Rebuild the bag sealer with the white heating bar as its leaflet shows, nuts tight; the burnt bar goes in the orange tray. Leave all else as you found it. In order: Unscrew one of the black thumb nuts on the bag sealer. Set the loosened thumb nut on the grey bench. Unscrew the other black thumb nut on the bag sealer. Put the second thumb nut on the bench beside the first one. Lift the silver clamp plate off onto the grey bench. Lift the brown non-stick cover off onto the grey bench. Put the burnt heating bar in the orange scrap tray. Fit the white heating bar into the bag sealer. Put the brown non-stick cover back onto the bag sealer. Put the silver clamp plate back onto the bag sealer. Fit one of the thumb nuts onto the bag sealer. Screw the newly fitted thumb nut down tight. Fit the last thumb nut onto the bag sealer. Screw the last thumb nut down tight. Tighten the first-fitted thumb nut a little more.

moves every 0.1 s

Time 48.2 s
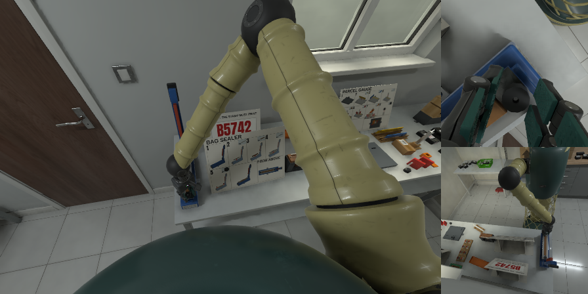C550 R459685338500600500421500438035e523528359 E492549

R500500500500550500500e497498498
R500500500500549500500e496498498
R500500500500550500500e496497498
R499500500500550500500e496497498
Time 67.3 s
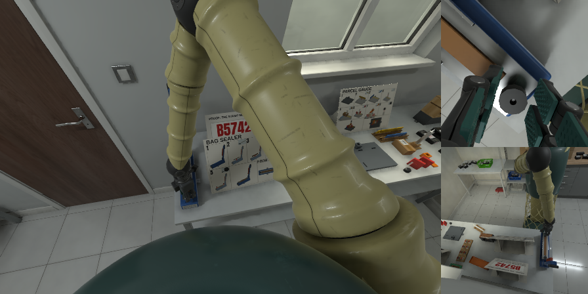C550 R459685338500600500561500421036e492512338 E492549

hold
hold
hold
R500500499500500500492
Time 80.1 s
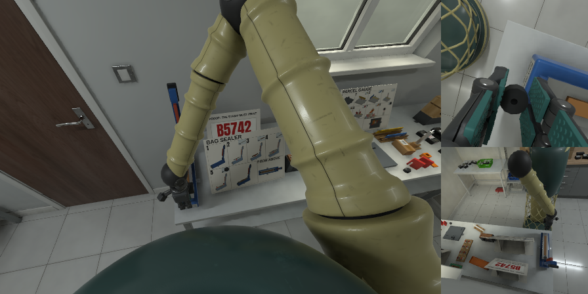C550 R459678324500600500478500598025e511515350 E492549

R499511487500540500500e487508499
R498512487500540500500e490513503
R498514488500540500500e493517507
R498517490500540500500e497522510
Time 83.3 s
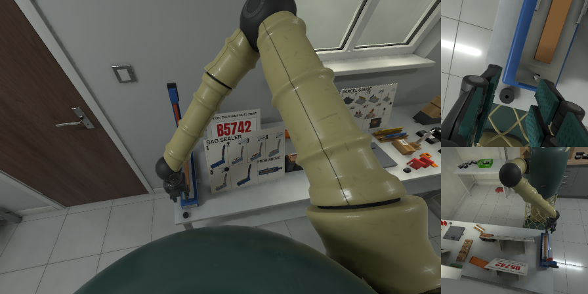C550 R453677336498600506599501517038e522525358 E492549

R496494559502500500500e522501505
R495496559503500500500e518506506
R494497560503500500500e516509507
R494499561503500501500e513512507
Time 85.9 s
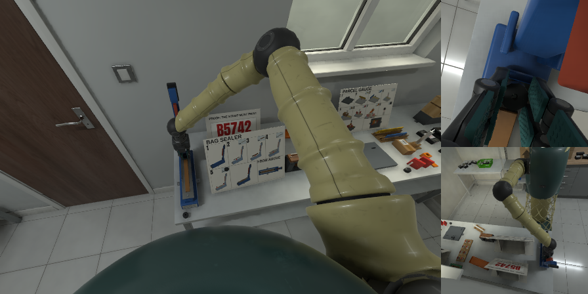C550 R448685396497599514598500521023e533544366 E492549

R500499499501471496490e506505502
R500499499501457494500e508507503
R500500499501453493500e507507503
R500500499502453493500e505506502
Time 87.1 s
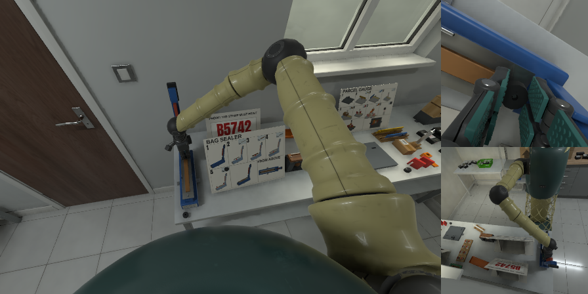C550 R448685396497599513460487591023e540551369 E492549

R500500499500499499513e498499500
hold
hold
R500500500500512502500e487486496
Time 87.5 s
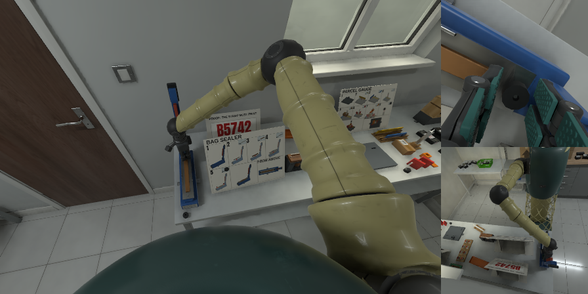C550 R448685396497599513462487592036e540551369 E492549

R500500500499533505500e474473491
R499499500499547506500e476477492
R499499499499552506500e484486494
R500500500499552507500e488490495
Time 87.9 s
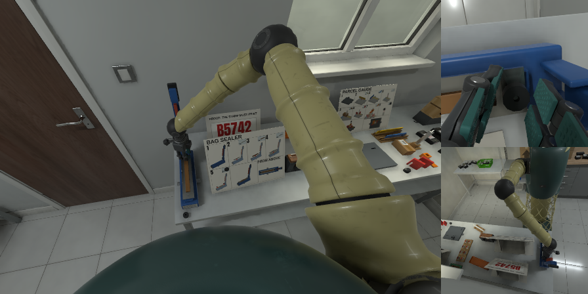C549 R448685396497599513531488594036e531542366 E492549

R501500501498552507500e488490495
R500500500498553507500e486489495
R499500499499552507500e484488494
R499499500499552507500e483487492
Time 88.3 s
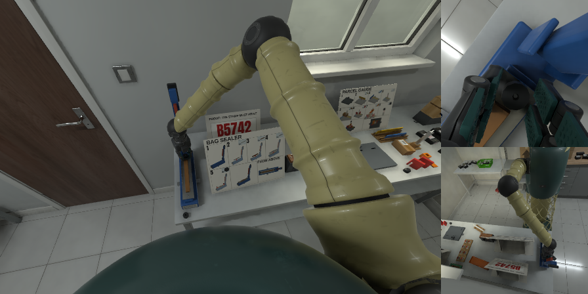C550 R448685396497599514589497545036e525538363 E492549

R501499500499553507500e481487491
R501499500498554507500e480487490
R500499500498555507500e477486489
R500500500499555507500e475487488
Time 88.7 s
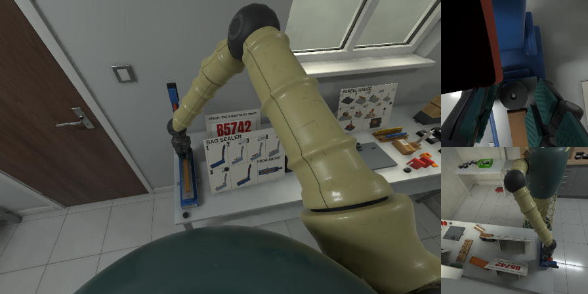C550 R448685396497599513593507465036e516532359 E492549

R499500500499554507500e474487487
R500500499499555507500e473489485
R500499500499555507500
R500499500499550507500
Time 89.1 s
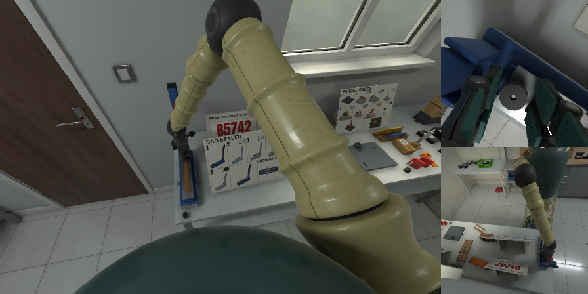C550 R448685396498599514545513412036e504526353 E492549

R500499500499529504500
hold
R501501500500501500500
R500501500500500500484
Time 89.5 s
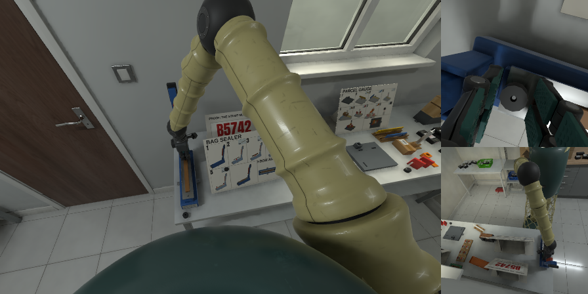C550 R448685396498599514520514403036e500525350 E492549

hold
R499499499
hold
hold
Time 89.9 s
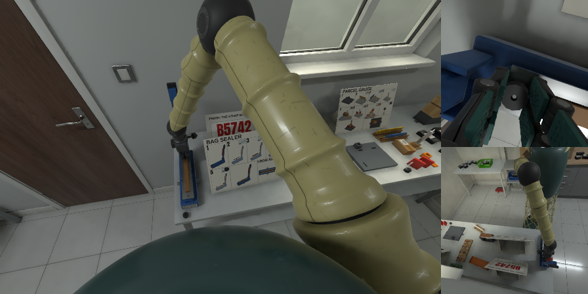C550 R448685396498599514520514403024e500525350 E492549

R500499499500500500494
hold
hold
R500500499501477497500e514504508
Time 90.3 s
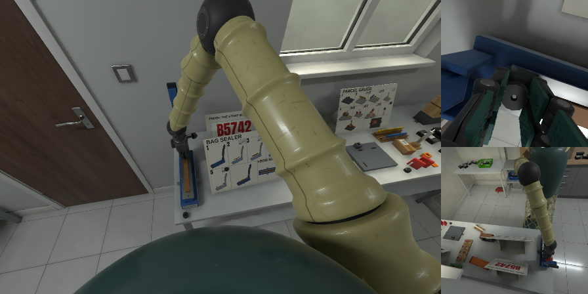C550 R448685396498599514520514403023e500525350 E492549

R500500499501454494500
R500500499501445493500
R500500499501445493500e530512517
R500500499501445493500e531515517
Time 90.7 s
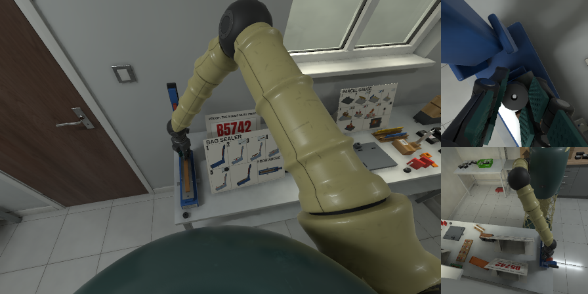C550 R448685396497599514587509452023e511529356 E492549

R500500499501445492500e529516515
R500500499501445492500
R500501499501444493500
R500501499501445493500e522516510
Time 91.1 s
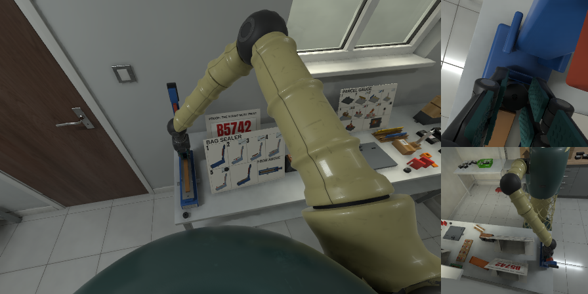C550 R448685396497599514597500523023e521535362 E492549

R500500499501447492500e520516509
R500500499501448492500e517514508
R500501499501448493500e514512507
R500501499502447493500e512511505
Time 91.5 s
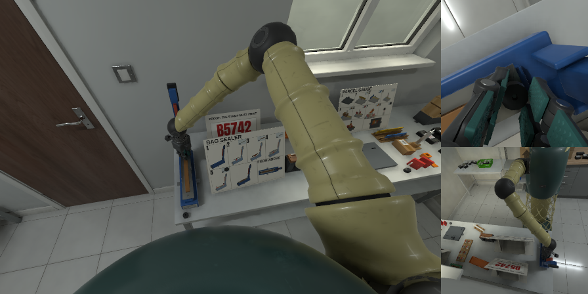C550 R448685396497599513543490590023e530541365 E492549

R500501499502447492500e510510504
R500501499502449492500e514515506
R500501499501449493500e515515506
R500501499501461495500e509510503
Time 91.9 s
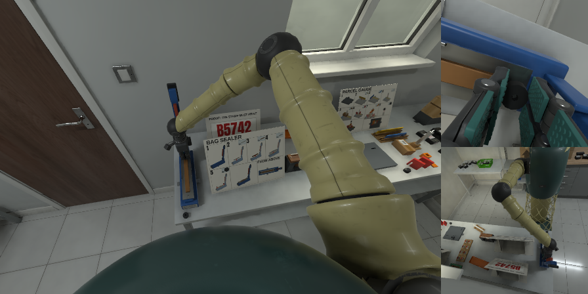C550 R448685396497599513468487594023e536547367 E492549

R500501499501481498500
R500501499500496499515
R500501499500500499513
hold
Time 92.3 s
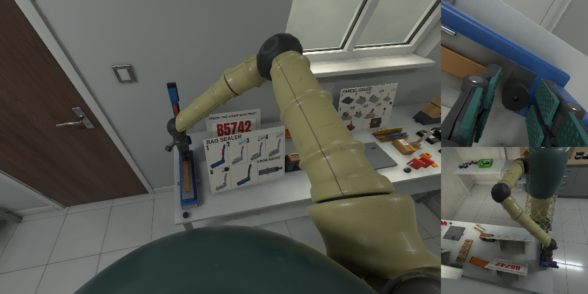C550 R448685396498599513460487591036e536547368 E492549

hold
R499500499500512502500e493492498
R499499500499533505500e487487496
R499499500499548507500e487488495
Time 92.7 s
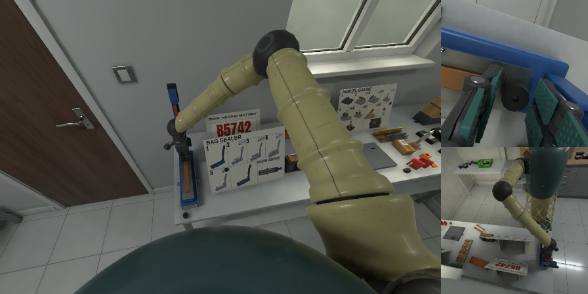C550 R447686396497599513481487597036e533545367 E492549

R500499500499552507500e489490495
R500499499498552507500e489490495
R501499500498552507500e487490495
R500500500499552507500e486490495
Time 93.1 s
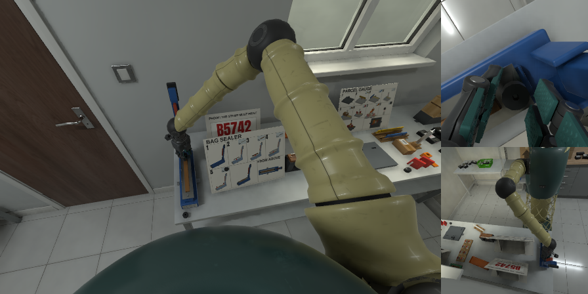C550 R448684396497599513565492576036e528540364 E492549

R500500500499553506500e484489494
R499499500498553507500e483488493
R500500500498553507500e482487492
R500500500499554507500e480487491
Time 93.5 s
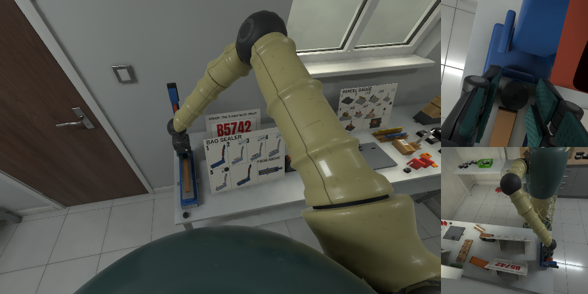C550 R448685396497599513599501516036e521535362 E492549

R499499500499555507500e477487489
R500499499499555507500e476487487
R500500500499555507500e474487486
R500500500498555508500e473488486
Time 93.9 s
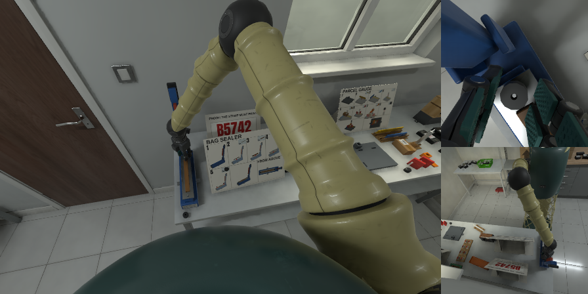C550 R448685396498599514578510438036e511529356 E492549

R500500500498555508500e473489485
R500499500499549506500e475491486
R499499500500529503500
hold
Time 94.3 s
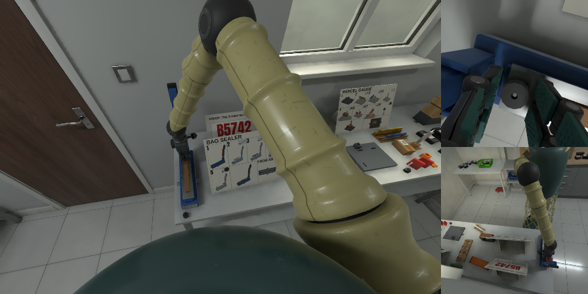C549 R448685396498599514520514403036e501526351 E492549

R501501500500501500500
R501500500500500500484
hold
hold
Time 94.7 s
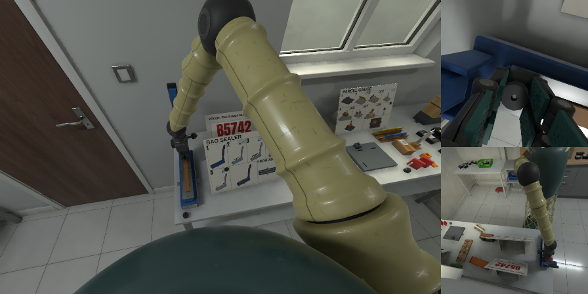C550 R448685396498599514520514403024e500526351 E492549

hold
hold
R499500499500500501493
R499500499500500501504
